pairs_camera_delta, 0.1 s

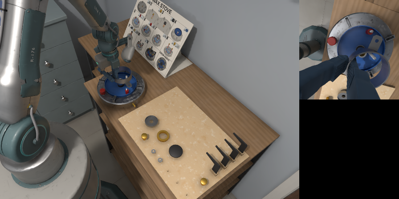R -156 -94 1050, 2 63 78, 82 -46 35, 4. Camera 893, -1 -62 -78

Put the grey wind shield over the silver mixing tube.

position x=-12 y=-4 z=+13 rotation rx=+0.3 ry=-0.2 rz=+0.2 grip=-4
